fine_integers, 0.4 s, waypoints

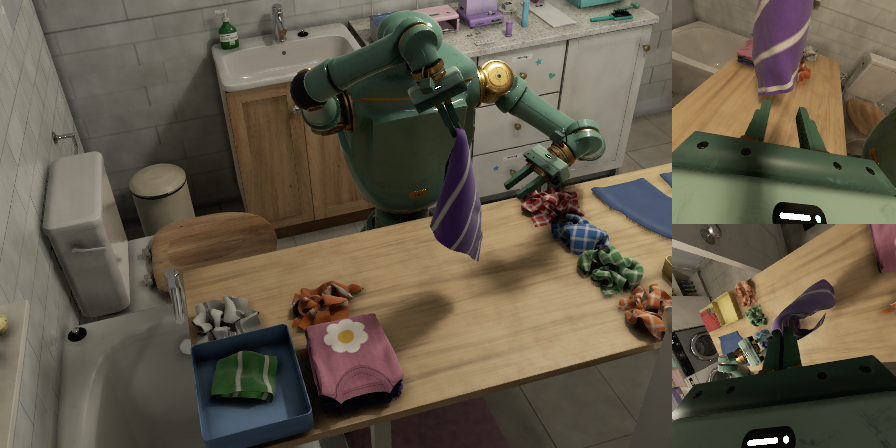R 551 -63 476, 33 32 -89, -10 -92 -37, 2. L 503 120 246, 17 -91 -39, -98 -18 0, 36. Base. Camera 1736 -584 1243, -77 16 -62, 26 96 -7
55064,-6323,47607,-27401,2284,-4427,197,50286,11974,24589,16532,-13805,10998,3619,0,0,0

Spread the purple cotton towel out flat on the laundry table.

55269,-5550,47407,-26409,5508,-2015,296,50279,12009,24639,16551,-13806,11017,3619,29,-6,0
